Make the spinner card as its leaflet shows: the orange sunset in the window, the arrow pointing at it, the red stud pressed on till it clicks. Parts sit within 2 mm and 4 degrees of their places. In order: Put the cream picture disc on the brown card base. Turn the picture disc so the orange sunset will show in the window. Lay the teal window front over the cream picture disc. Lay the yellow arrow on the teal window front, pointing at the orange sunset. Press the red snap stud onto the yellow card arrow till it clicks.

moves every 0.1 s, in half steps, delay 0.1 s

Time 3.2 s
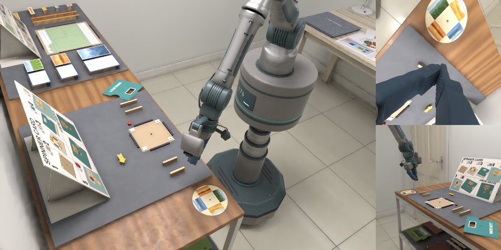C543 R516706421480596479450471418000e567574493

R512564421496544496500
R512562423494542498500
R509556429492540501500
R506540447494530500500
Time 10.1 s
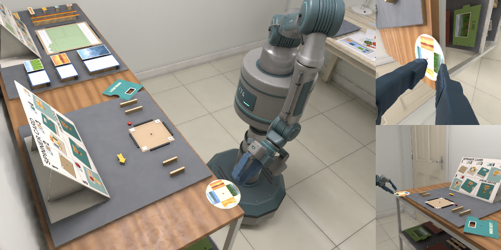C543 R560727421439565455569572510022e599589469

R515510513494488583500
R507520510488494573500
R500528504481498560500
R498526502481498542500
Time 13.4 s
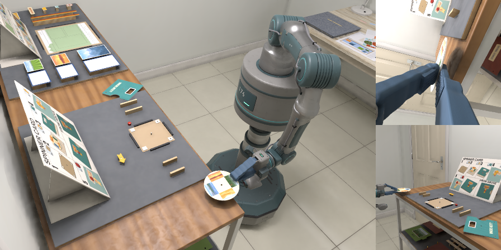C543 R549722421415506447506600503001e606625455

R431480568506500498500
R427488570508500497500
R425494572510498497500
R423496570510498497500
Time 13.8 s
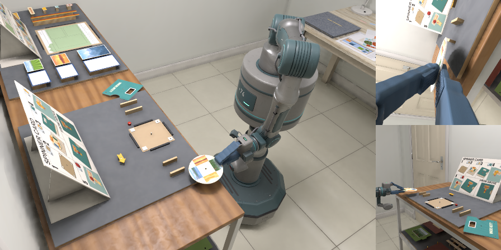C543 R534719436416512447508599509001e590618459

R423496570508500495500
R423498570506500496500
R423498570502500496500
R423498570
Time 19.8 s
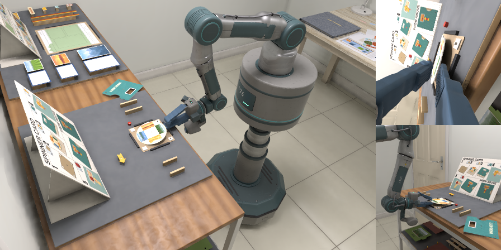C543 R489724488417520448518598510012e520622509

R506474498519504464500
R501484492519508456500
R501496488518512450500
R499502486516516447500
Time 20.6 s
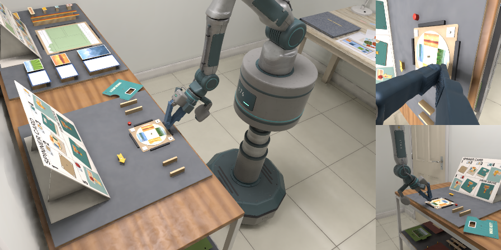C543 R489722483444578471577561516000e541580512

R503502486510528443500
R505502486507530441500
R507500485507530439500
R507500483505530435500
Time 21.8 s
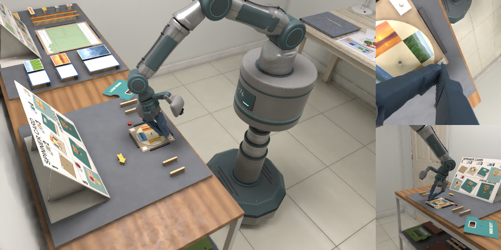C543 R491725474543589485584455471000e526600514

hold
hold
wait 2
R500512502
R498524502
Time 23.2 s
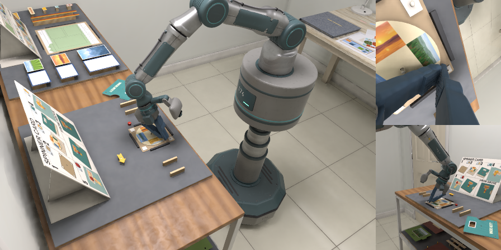C543 R490730476545589490587454481000e524607513

R500502526500460502500
R498502526500460502500
R496502526502462502500
R494502525502462502500
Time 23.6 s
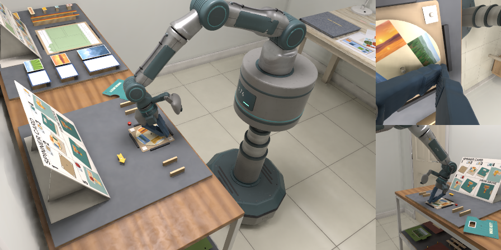C543 R491730480546589503589454507000e524608511

R492502523500460502500
R492502523500460502500
R490502523500460502500
R488502523500460502500
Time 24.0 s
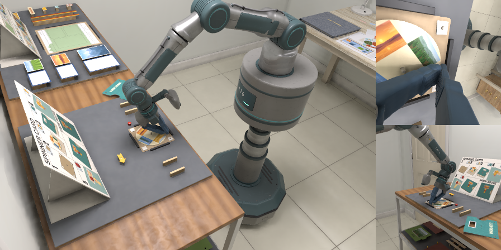C543 R490730484543589515583454532000e525609509

R486502521500460502500
R485502519500460502500
R483502517500460504500
R483502517500460504500
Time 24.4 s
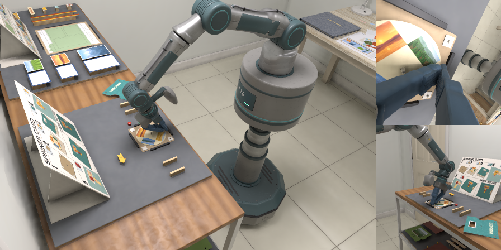C543 R488730488537589527570454554000e526610506

R481502516500462502500
R479502514500462502500
R479502512498460502500
R481502510498462502500
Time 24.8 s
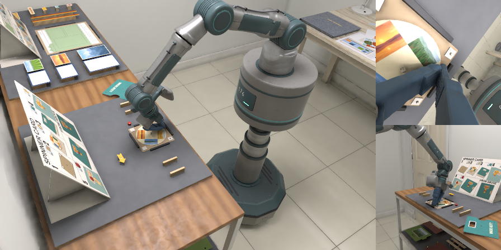C543 R485730491528589537553454571000e527609504

R486502505498476502500
R492502503
hold
R496502500
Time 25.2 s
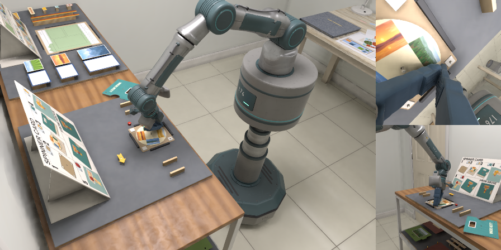C543 R483730493521589541539454580000e528608504

R496502500498496502500
R490502503498484502500
R482500505498472502500
R478500506498466502500
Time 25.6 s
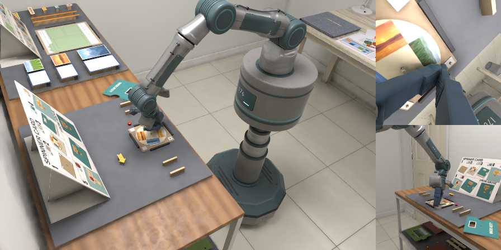C543 R482730493519589542536454582000e529607503

R480500504498466502500
R488500501500478502500
hold
R498500498
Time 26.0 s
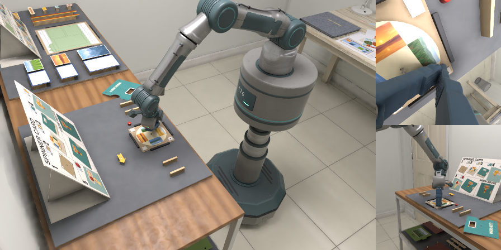C543 R479730494510589545518454587000e530606502

hold
hold
R500500502
R500498506
R500490506
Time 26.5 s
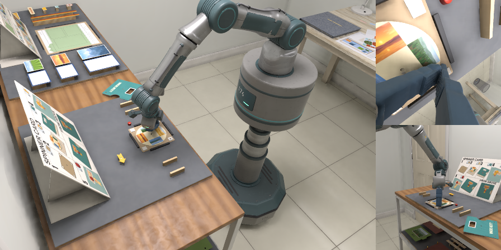C543 R478730494509589545517454587000e530606502

R500478506498502502500
R498468506494510506500
R497468510493520511500
R493476515489534515500
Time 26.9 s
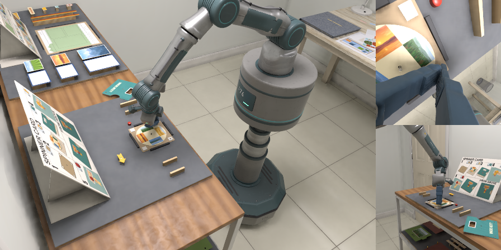C543 R478725495508590542523457587000e531602504

R489486519486546521500
R488490521484552523500
R486492521484556523500
R488494521484558521500
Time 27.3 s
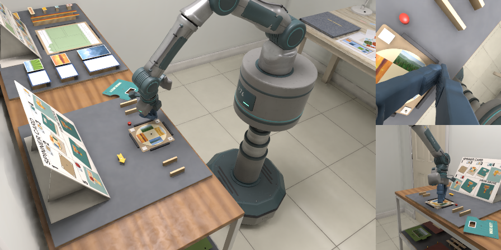C543 R475723499506595530558472576000e531594511

R486494521484558521500
R486494521483558519500
R488494521483560519500
R488494521483560517500
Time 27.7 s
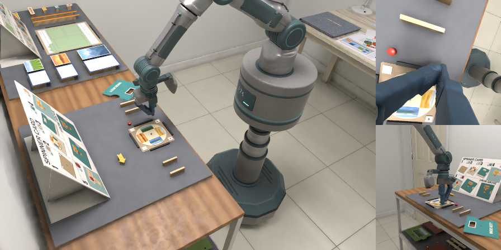C543 R472722504501599517589491545000e531589518

R486492521483560517500
R486494521483560517500
R486494521483560515500
R486494521483558513500
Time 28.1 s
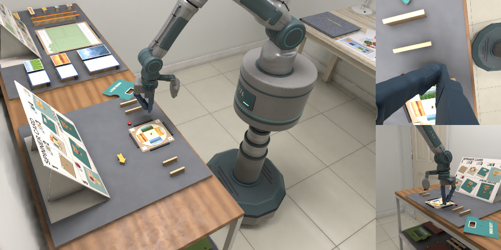C543 R469721508493600506600507500000e531584525

R486492521481560514500
R486492521481560514500
R488492523481560514500
R486494521481558512500
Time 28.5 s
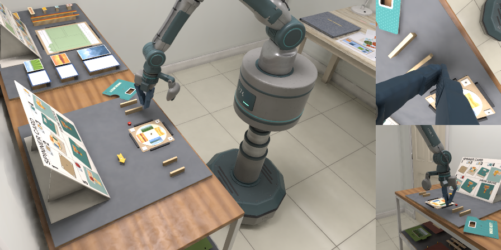C543 R465720513483599498588514455000e532581531

R486492521481558512500
R486492523479558512500
R486492523479558512500
R486494523479560508500
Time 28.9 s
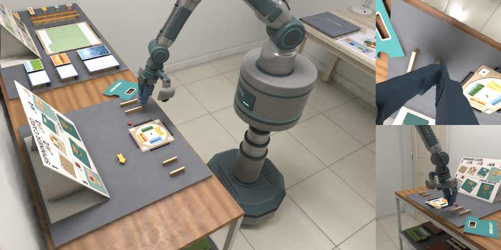C543 R462719518472596493558511419000e532579535

R486496523480560504500
R486498525482560499500
R486502527483560493500
R486502527483560491500
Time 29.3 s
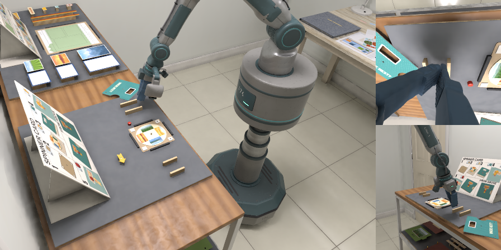C543 R459719523468594493516498401000e532578538

R488502527483560491500
R488502529485562491500
R488502529487562491500
R486502527487562493500
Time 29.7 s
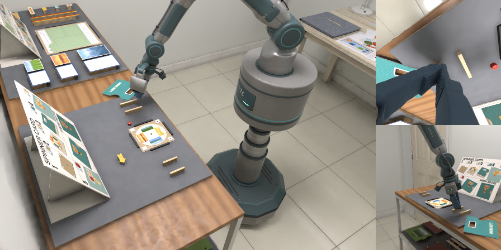C543 R456720530472596495469486406000e529580541

R486502527487562493500
R488504527487562493500
R488504527488562495500
R486502529490564495500
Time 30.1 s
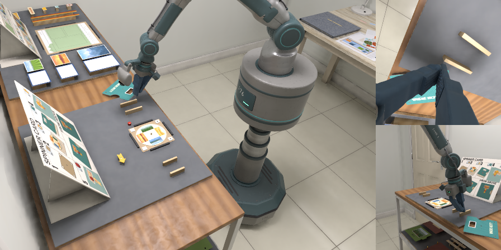C543 R452721536476597498429481432000e527583544

R488502529492564495500
R488502527492564497500
R486502525492562497500
R486502527492562497500
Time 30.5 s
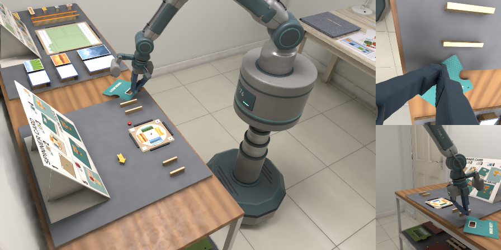C543 R449722542479598502405480475000e525586546

R488502527492564499500
R488502525494562498500
R490500523496556498500
R491500519498542500500
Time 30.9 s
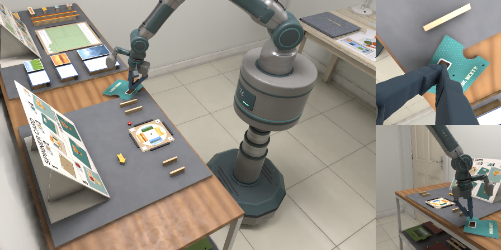C543 R446724548483598505404482522000e522589549

R497500512498526500500
R500498506500512500500
R502496502500504500500
R502496498
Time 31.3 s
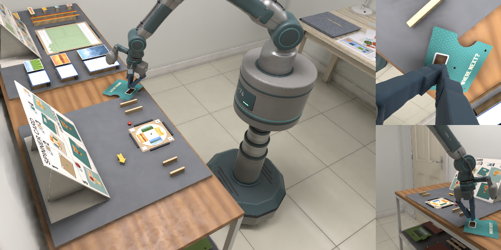C543 R445724551484599506409483538000e521591550

hold
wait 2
R504496498
hold
hold
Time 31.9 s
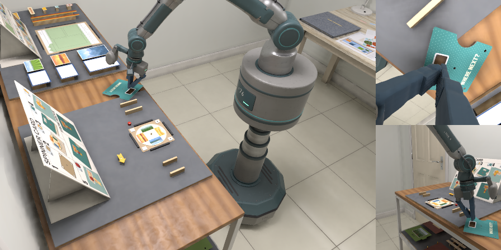C543 R445724550484599506409483538000e521591550

hold
R502508500
R502520500
R504530500
R504530500
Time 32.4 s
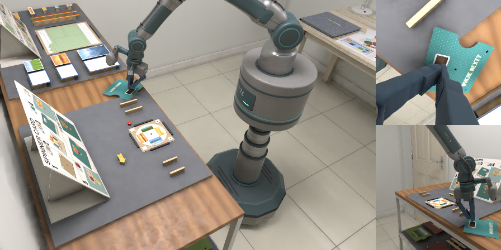C543 R445726550484599506409483538000e520593550

R502522498
R502512500
R504504504
R505500510500498502500
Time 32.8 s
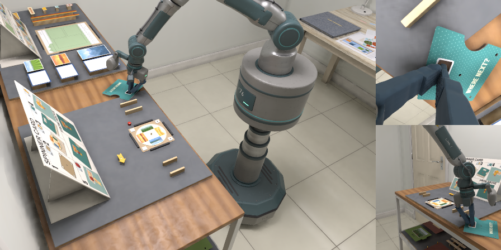C543 R445732550484599506409483538000e518596550

R505498518500490502500
R506498524500486500500
R506498528500484500500
R506498530500482500500
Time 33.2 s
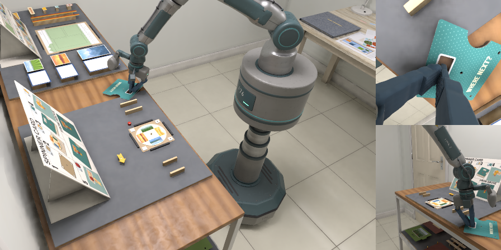C543 R446732554483598505407483533000e518596552

R506498530500480500500
R506498530500482500500
R506498524500486500500
R505498518500488500500
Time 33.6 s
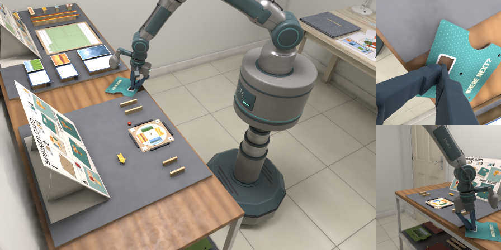C543 R447733560483598503403483519000e519595557

R505494508
R504488498500498502527
R502476494498500504500
R502468496496500506500
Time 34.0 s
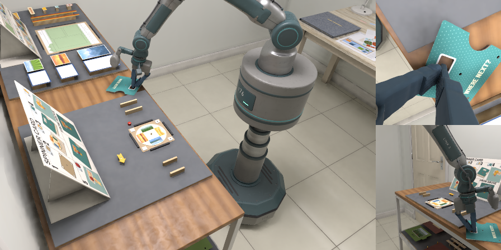C543 R447732563482598502403482514000e519594558

R502468498495500510500
R504476498495500512500
R502484500497502508500
hold
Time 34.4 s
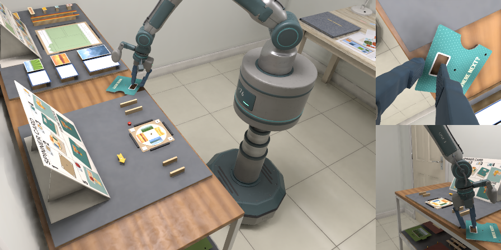C543 R447726562476597499404476515027e523589559

hold
hold
R506508498500508500497
R510518495500514500500
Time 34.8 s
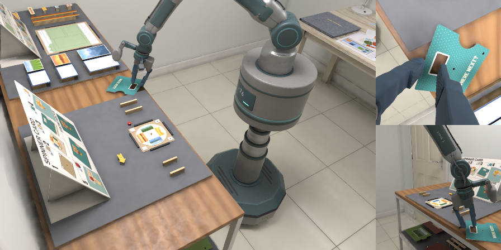C543 R447726562475597499404475516027e523588559

R510524493500514500500
R506524494500510500500
R504520496
R502512498
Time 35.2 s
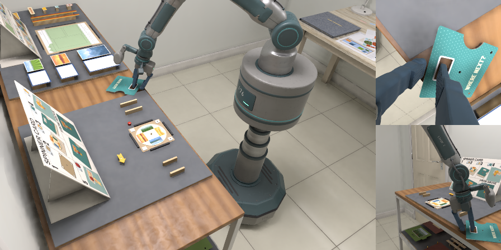C543 R448731561475597501406475525024e521591558

R504504500
hold
R504502500500500500490
hold
hold
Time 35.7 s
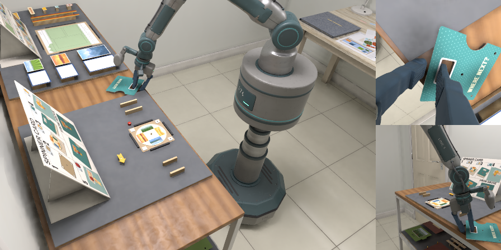C543 R448732561475597501406476525023e520592558

hold
R502500500
hold
R502500500500500500495
hold
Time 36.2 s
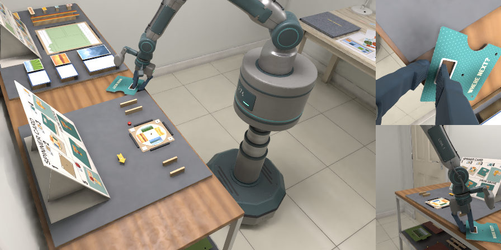C543 R448733561475597501406475525018e520592558

hold
R502490500
R504478500
R504460498500496498500
R506448496502492498500
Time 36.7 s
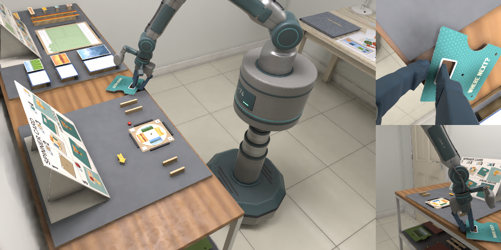C543 R448731561475597501406475525017e521591558

R506452494502480498500
R507466487502468498500
R511480483502456498500
R512488479504448498500
